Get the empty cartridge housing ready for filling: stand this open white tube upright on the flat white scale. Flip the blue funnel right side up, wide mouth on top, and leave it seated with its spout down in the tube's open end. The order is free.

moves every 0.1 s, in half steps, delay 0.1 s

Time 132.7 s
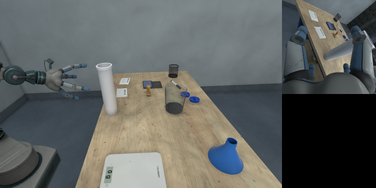C530 R417584427570542558563503422161t500407658i593500658m500593658r407500658e324531340

hold
R500494500
R500482500e500482500
R500470500e501466502
R502468499e501462502
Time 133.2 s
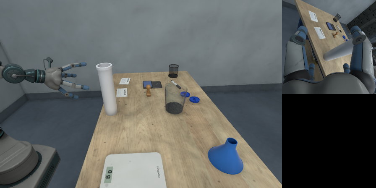C530 R417580427570542558563503422161t500407658i593500658m500593658r407500658e324528340

R500478500e500474500
hold
hold
hold
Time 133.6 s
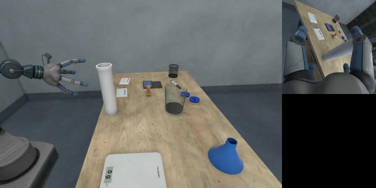C530 R416577427570542558563503422161t500407658i593500658m500593658r407500658e324525340

hold
hold
R506492498502502506500
R509480495502502512500
R517462493504504520500e489498512
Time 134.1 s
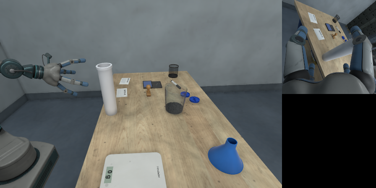C530 R417576426569544558562506422161t500407658i593500658m500593658r407500658e323525341

R522446489504508526500
R527438486503510532500
R529434487504510534500
R529434487504512534500
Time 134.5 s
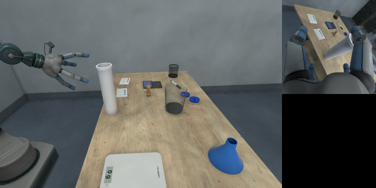C530 R421565424562555555555519419161t500407658i593500658m500593658r407500658e322524348

R529434485502512535500
R529440485502514533500
R530452483502514533500
R532470482500516534500
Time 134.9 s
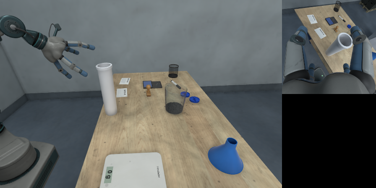C530 R427552420552569550540532414161t500407658i593500658m500593658r407500658e333521358

R537488478499516532500e587494547
R549504475498518530500e600498562
R557512468498516528500e619504554
R552516470499512523500e614508531
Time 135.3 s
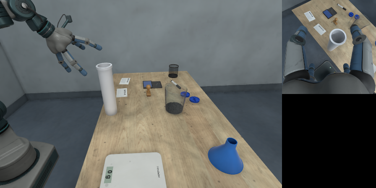C530 R435550415542580543521538410161t500407658i593500658m500593658r407500658e352521368

R537514476499508517500e591508517
R518510490e551506510
hold
R500502500
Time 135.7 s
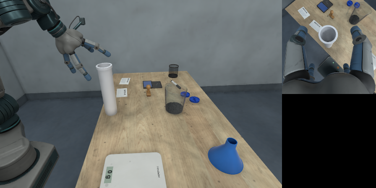C530 R442552411537584540513538409161t500407658i593500658m500593658r407500658e364522370

hold
hold
hold
hold
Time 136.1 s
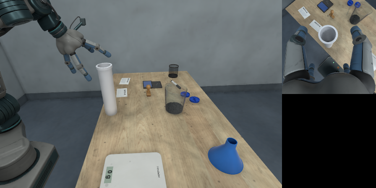C530 R441552411536584541513539409161t500407658i593500658m500593658r407500658e364522370

R504506505t500502501i496500501m500497501r504500501
R505516509t500507503i490500504m500490504r510500504
R508530514t500502501i497500501m500497501r503500501e466494510
R512540517t500506502i491500503m500491503r509500503e463492517
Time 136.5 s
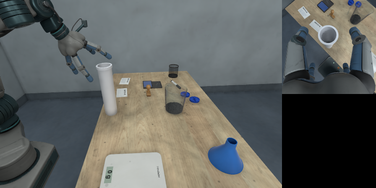C530 R442555412536584541513539409159t500411659i588500660m500588660r412500660e363522370

R515548521t500506498i495500498m500495498r505500498e470494517
R514550519t500507498i494500498m500494498r506500498e477498513
R510548514t500506498i496500497m500496497r504500497
R509544510t500508499i493500498m500493498r507500498
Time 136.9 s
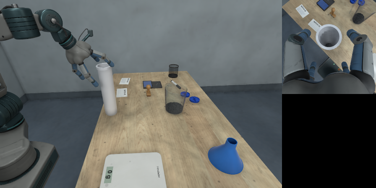C530 R446566416536584541513539409144t500418658i581500658m500581658r419500658e357521374

R506534507t500502500i498500500m500498500r502500500
R504522505t500508501i488500502m500488502r512500502
Rt500501500i498500500m500498500r502500500
Rt500508501i489500501m500489501r511500501
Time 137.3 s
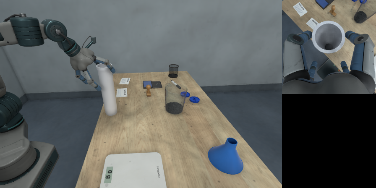C530 R446571417536584541513539409128t500426658i572500659m500573659r428500659e356520373

R500500500t500500499i502500498m500502498r498500498
Rt500503500i496500500m500496500r504500500
Rt500501499i500500499m500500499r500500499
Rt500510499i490500499m500490499r510500499
Rt500510499i490500499m500490499r510500499
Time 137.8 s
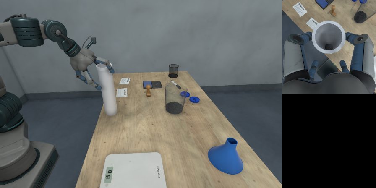C530 R446571417536584541513539409122t500429658i569500658m500570658r431500658e356520373

Rt500511500i489500500m500489500r511500500
Rt500503500i495500500m500496500r504500500
Rt500508500i486500500m500489500r511500500
Rt500514499i477500498m500481498r519500498
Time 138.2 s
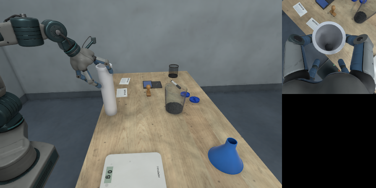C530 R446571417536584541513539409105t500436657i564500657m500560658r441500658e356520373

Rt500515499i476500498m500481498r519500498
R500494500t500521498i471500496m500481496r519500496
R500486500t500518499i474500497m500491498r508500498
R500472500t500514499i481500498m500502500r498500500
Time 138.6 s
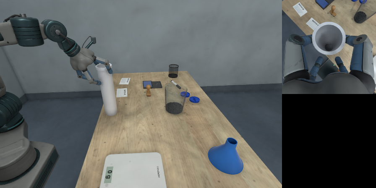C530 R446570417536584541513539409081t500438657i561500657m500538655r462500655e356520374

R500464500t500510500i485500499m500511502r489500502
R500468500t500508500i489500499m500513502r487500502
R500478500t500507500i490500500m500512502r488500502
R500490500t500506500i492500500m500509501r491500501
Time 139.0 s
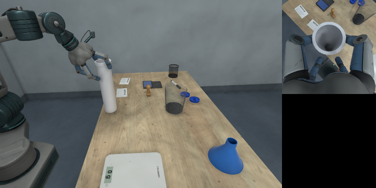C530 R446564417536584540513538409090t500438657i562500657m500547656r453500656e358521374

R500496500500500500500t500508500i489500500m500503500r497500500
Rt500512500i481500499m500494499r506500499
Rt500518498i473500496m500484497r516500497
R501500498t500519498i470500496m500482497r518500497
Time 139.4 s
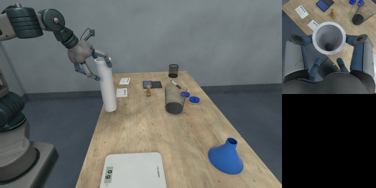C530 R446563417536584540513538409092t500439657i563500657m500549657r451500657e359521374

R505500488500504500500t500517498i473500496m500489498r511500498
R513498473502510499500t500513499i480501498m500502501r498500501
R522498447502516499500t500510499i484501499m500511502r489500502e499498511
R532500426499522498500t500507500i488501500m500514503r486500503e503498516
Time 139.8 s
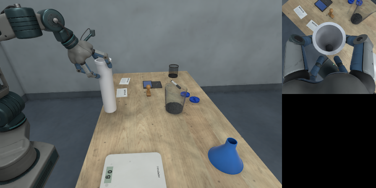C530 R448563415538584539510539408079t500439657i562500657m500537655r463500655e358520375

R539500415499528498500t500506500i490501500m500512502r488500502e509500522
R540500411502530499500t500505500i492501500m500509501r491500501e517502522
R539500409502528499500t500507500i490501500m500504500r496500500e528500523
R539500409499528498500t500510500i484501499m500497499r504500499e534500521
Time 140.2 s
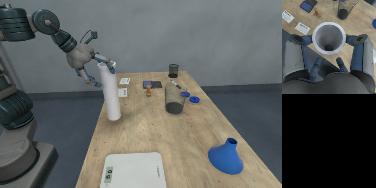C530 R456563395546583532491540409095t500438657i563500657m500552657r448500657e362520380

R541500408499528498500t500516499i476501498m500487498r513500498e540502521
R539500409499530498500t500519498i470501496m500482496r518500496e544500514
R541500408500530500500t500518498i472501496m500487497r513500497e550500512
R539498409499530498500t500514499i478501498m500499500r501500500e552500505
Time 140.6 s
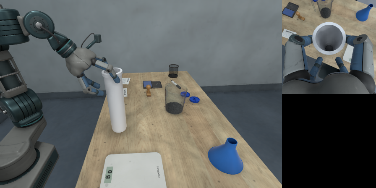C530 R465563375553582521472540413081t500439657i562500657m500539655r461500655e371520383

R539500409501528498500t500510500i484501499m500509502r491500502e553500503
R539500409501528498500t500508500i487502500m500513503r487500503e551498495
R541500408499528498500t500506500i490502500m500512502r488500502e546498486
R540498411499530498500t500505500i491502500m500510501r490500501
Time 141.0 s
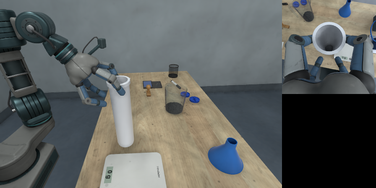C530 R474564356557582510455541421089t500438657i562500657m500546657r454500657e382520382

R538498411501530498500t500506500i490502500m500505501r495500501
R537500416501528498500t500510500i484502499m500497500r503500500
R533504429499522498500t500516499i476502498m500487498r513500498
R524508447499516498500t500520498i470502496m500482496r518500496
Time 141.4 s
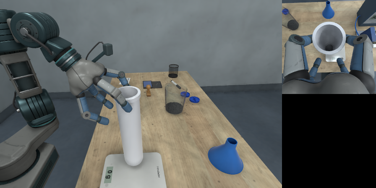C530 R482564337558581499440542432094t500438657i563500657m500551657r450500657e391520376

R514510469t500518498i472502496m500487497r513500497
R506512484t500514499i478502498m500499500r501500500
R502512493t500510499i483502499m500509502r491500502
R501508498t500508500i487502500m500513503r487500503
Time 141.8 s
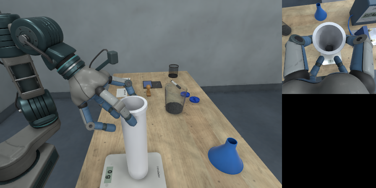C530 R485566331558581496437542435080t500439657i562500657m500538655r462500655e393521375

Rt500506500i490502500m500512502r488500502
Rt500505500i491502500m500510501r490500501
Ri491502500m500506500r494500500
Rt500510499i485503499m500498499r502500499
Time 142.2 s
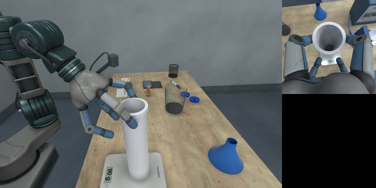C530 R485567331559581496437542435095t500438657i563500657m500552657r448500657e393521375

R500500500t500509499i486502499m500494499r506500499
Rt500503500i495501500m500498500r502500500
Rt500498500i501500500m500503501r497500501
Rt500496500i503500500m500507501r493500501
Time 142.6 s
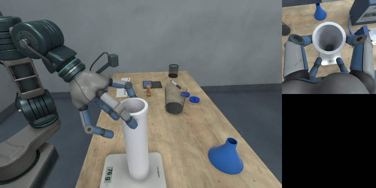C530 R485567331559581496437542435092t500438657i563500657m500549657r451500657e393521375

Rt500495500i505500500m500508500r492500500
Rt500484500i517500500m500523500r476500500
Rt500479500i522500499m500524500r476500500
Rt500486500i513500500
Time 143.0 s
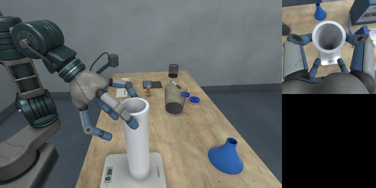C530 R485567331559581496437542434110t500430657i570500658m500559658r441500658e393521375

Rt500498500i501500500
Rt500505500i495500500
Rt500505500
hold
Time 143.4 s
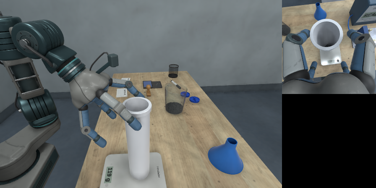C530 R485567331559581496437542435139t500420657i580500658m500578658r422500658e393521375

R498500501t500498500i503500500m500504500r496500500
R487500500i503500500
R471500502t500496500i504500500m500504500r495500500e490498522
R448500507e482500539
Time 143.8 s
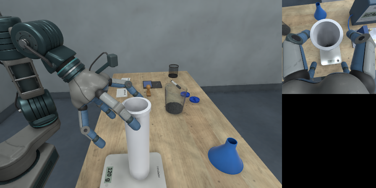C530 R483567331559581496437542435144t500419657i581500657m500581658r419500658e392520377

R434500516500500500500t500499500i501500500r499500500e478502553
R432500537499502498500e463506565
R444500563498504494500t500501500i499500500m500499500r501500500e445512573
R460502589498504492500r501500500e424522579
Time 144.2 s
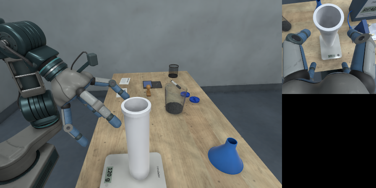C530 R470567336561579495438543435147t500417657i583500657m500583657r417500657e384522390

R474502602497504490500t500504500i496500500m500496500r504500500e413532572
R492502590500504492500t500505501i493500501m500493501r507500501e421534549
R505502572500504494500t500502500i498500500m500498500r503500500e435536522
R512504559498504494500t500503500i497500500m500497500r503500500e433538485
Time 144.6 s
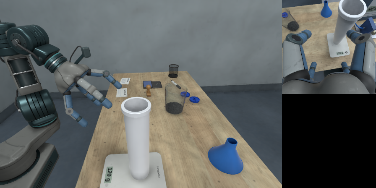C530 R466567353565575492439546436140t500421657i579500658m500579658r421500658e370527401

R521506548498502494500t500503500i496500500m500496500r504500500e432528441
R528506538500500494500t500502500i499500500m500499500r501500500e451504412
R536506529499502496500t500505501i493500501m500493501r507500501e479478408
R540508528499502496500t500499500i501500500m500501500r499500500e500470431
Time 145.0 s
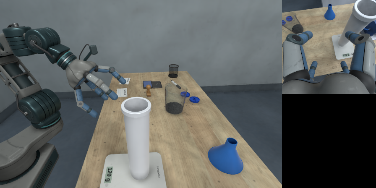C530 R470568364568572491440549437133t500424658i576500658m500576658r424500658e358532391

R546510536498502494500t500501500i499500500m500499500r501500500
R570512544497504490500t500505500i492500500m500493500r507500500
R590520555495504489500t500504499i497500499m500497499r503500499
R598520560495504489500t500501500i498500500m500498500r502500500
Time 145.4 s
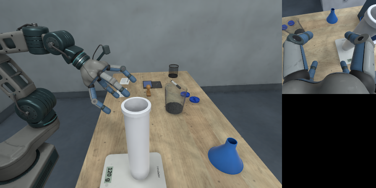C530 R483571372571569488440551439125t500428658i571500658m500571658r429500658e368523377

R600520554497504489500t500506500i491500500m500491500r509500500
R600522535498504488500t500503500i497500500m500497500r503500500
R599524510498502488500t500507500i490500500m500491500r509500500
R599526483499502490500t500500499i502500500m500502500r498500500
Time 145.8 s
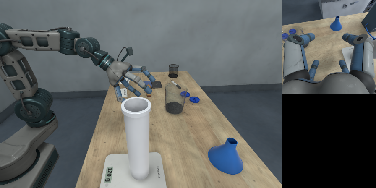C530 R504575381575564484442554439115t500432658i565500658m500566658r434500658e388520380

R601526461499502490500t500501500i498500500m500498500r502500500
R602526450499502490500i503500500m500502500r498500500
R601526447499502490500t500503501i498500500m500498500r502500500
R600528445499502490500t500507500i490500500m500491500r509500500
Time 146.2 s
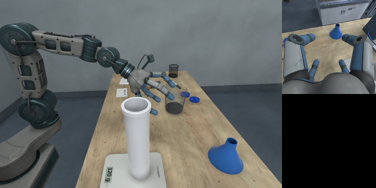C530 R525580373579559481444557440112t500434658i564500658m500565658r435500658e408522380

R600528445500502492500t500501500i499500500m500500499r500500499
R600528445500502492500t500506499i491500499m500491499r509500499
R601528447499502490500t500501500i501500500m500500499r500500499
R600528445499502490500
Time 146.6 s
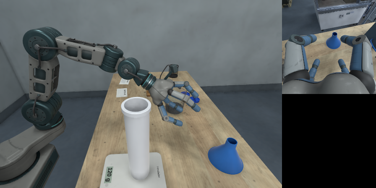C530 R546586362581554479445559441101t500439657i558500658m500559657r441500657e428527376

R599526447499502490500t500501500i502500500m500501500r499500500
R595526446500504492500t500501500
R582524454498502492500
R561518465498500494500
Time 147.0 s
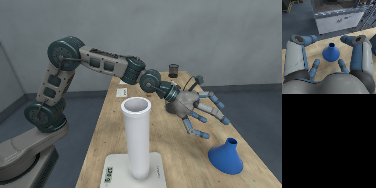C530 R566591351584549476447561442100t500440657i559500658m500559657r441500657e446535371

R537510478501500496500
R516504489
R505502496499500498500
hold
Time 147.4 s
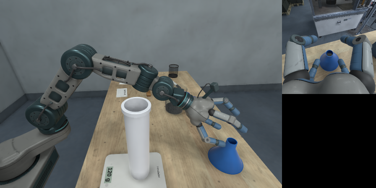C530 R573593347585548476448562442100t500440657i559500658m500559657r441500657e450538369

hold
R505506496t500501500i499500500m500498500r502500500
R510512493t500505500i493500500m500493500r507500500
R520522490i495500500m500495500r505500500
